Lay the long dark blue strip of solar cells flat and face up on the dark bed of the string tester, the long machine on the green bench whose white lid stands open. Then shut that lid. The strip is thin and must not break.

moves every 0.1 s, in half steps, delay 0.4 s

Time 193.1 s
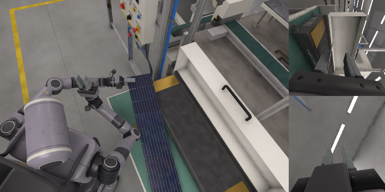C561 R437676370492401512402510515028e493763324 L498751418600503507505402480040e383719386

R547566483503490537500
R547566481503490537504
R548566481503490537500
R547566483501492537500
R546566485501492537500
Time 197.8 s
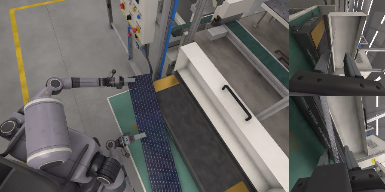C561 R517772331595496529502402479041e491780248 L498751418600503507505402480040e383719386

R500500500
hold
hold
hold
hold
hold
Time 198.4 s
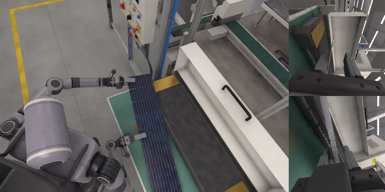C561 R517772331596497529503402479040e491780248 L497751418600503507505402480040e383719386

R500496500 L500504500500500500511
R502494501 L496508500500500500512
R507488503494502498500 L477508500
R514484507489502496500 L456502498500500500514
R522478510485500494500 L439498497
R527476512485500494500 L433496492e428486520
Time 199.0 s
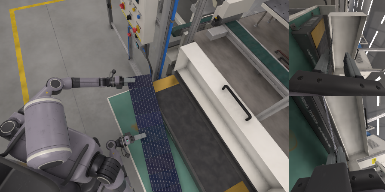C561 R517772331596497529503402479007e491780248 L497752418600503507505402480040e383720386

R544476512485498494500 L434498493e434488516
R563476513487496495500 L443498493
R581480513489494496500 L453500495
R588486511494492498500 L463498497500502500505
R593490509496490499500 L480500497
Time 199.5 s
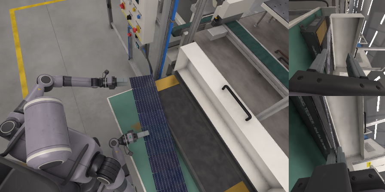C561 R526766334595497530499400493007e495779250 L480752417600503508505402480054e366718391

R596490506496490499500e566448478 L494500498
R596496500498492499500e561442474 L500500500
R595502493498492499500 L499500502500500500497
R591504485499492502500
R588508482499492502500
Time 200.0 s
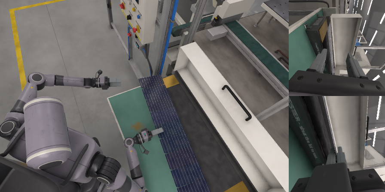C561 R548762337593496538497400498007e512768246 L474751416600503507505402480059e357717392

R577508484500494500500
R566508484500496500500
R549506488500496500500
R535504492
R517500496
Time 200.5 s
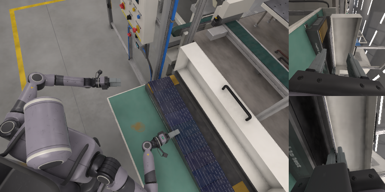C561 R572763334590497544497400499007e522754238 L474752416600503507505402480056e358717392

R505500498500500500500
hold
hold
R503506503499500504500
R507512505496498509500e512486502
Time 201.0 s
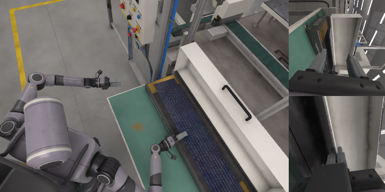C561 R580764332589497546497400499007e523750236 L474752416600503507505402480056e358717392

R509514505493496512500
R509516505493498514500
R506520502493500514500
R500520500493500514500
R498516499493500512500
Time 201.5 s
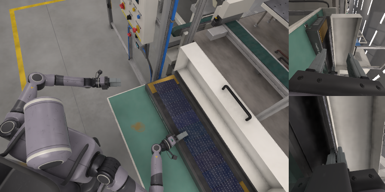C561 R581766332588503548503400501007e525748237 L474752416600503507505402480056e358717392

R500510500495500509529
R500506500
R500504500499500502500
hold
hold
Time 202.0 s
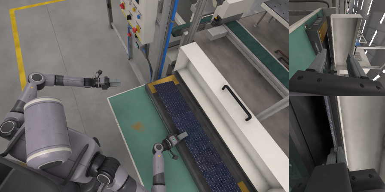C561 R581771333587516547515401508007e528745237 L474751416600503507505402480056e358717392

hold
R500500500499500502500
R502500501495500509500
R504502501489500517500
R507502503486500525500
R507502503484500530500
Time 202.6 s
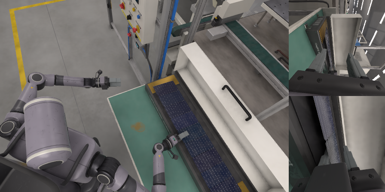C561 R581771333587517547515402508036e528745237 L474751416600503507505402480056e358717392

R507504505482500532500
R505504504482500532500
R502506501481500533500
R496506499484500532500
R491506496484500530500
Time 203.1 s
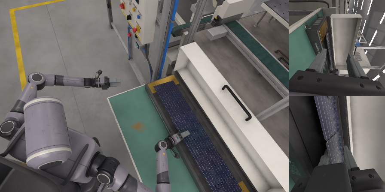C561 R583772333580540544535408519036e534733239 L474752416600503507505402480056e358717392

R487506495485500529500
R479506492489500519500
R474504488495500509500
R473502486499502504500
R473500486
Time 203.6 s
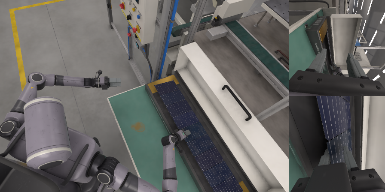C561 R582773333564568536559426533036e538725243 L474752416600503507505402480056e358717392

R473496488
R476492491
R487492495
hold
hold
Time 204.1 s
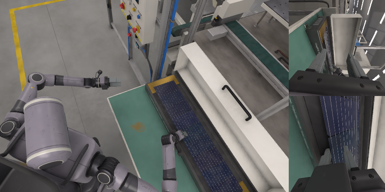C561 R575773330560573533565432535036e536729240 L474752416600503507505402480056e358717392

R502478501504500495500
R504454501506500489500
R509430504509500482500
R517412506513500477500
R531404509514498475500e499500497
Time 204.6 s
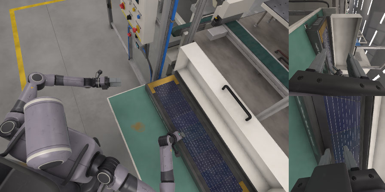C561 R573772329560573533564432535036e535730239 L474752416600503507505402480056e358717392

R543400512514498473504e503494499
R546402513515500471500
R548398514518500470500
R546400513518500470500
R546400513518500470500
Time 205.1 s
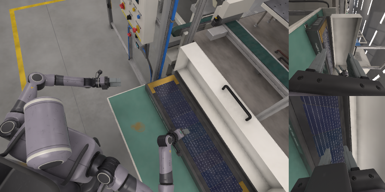C561 R578750331572557540550418527036e534731238 L474752416600503507505402480056e357717392

R546398513516500470500
R546400513515500471500
R550402514514498473500
R554410516512498479500
R564422517510500485500
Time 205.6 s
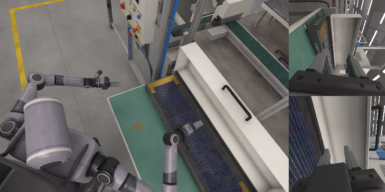C561 R591723334584529547525404513040e536729241 L474751416600503507505402480056e357717392

R573434523505500491503
R577452529501500496500
R577468533501500498496
R573486534
R570496535500500500491e507440550
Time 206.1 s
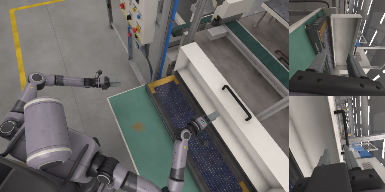C561 R606699339587506549506400503040e541719248 L474751416600503507505402480056e357717392

R564502535e505450555
R557506536e502456558
R545506528e500466551
R533508521e500482540
R518506509
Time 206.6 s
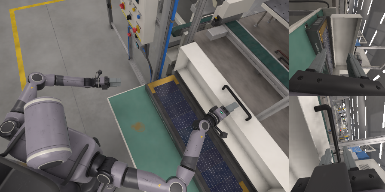C561 R627692348587505549504400502034e544701261 L474752416600503507505402480056e357717392

R507504505499500502503 L501500498
R500502500
R500500500500500500475
hold
hold
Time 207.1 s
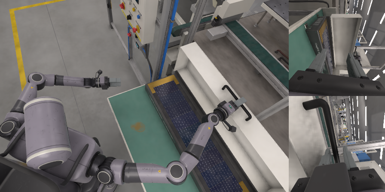C561 R636693353587505549504400502034e544696270 L474752416600503507505402480056e357717392

hold
hold
hold
hold
hold
